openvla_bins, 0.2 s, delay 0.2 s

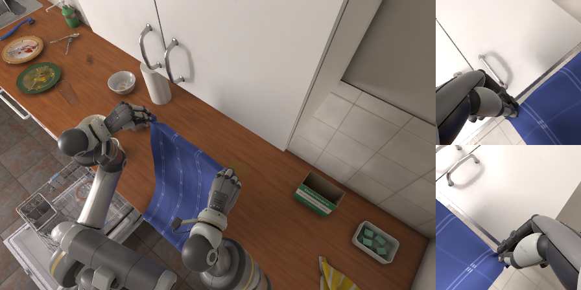R 24 74 672, 30 -33 89, 21 -89 -40, 0, tips 12 32 105, 20 41 105, 4 41 105, -8 36 47, -18 35 43. L -200 -78 768, 67 -8 74, -49 70 52, 0, tips 11 -33 106, 18 -41 105, 6 -43 106, -8 -36 47, -18 -36 42. Camera 1125, -2 -51 -86

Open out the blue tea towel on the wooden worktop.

143 123 154 117 127 136 0 128 128 128 128 128 128 128 128 128 128 128 128 128 128 128 142 123 154 121 116 128 0 128 128 128 128 128 128 128 128 128 128 128 128 128 128 128
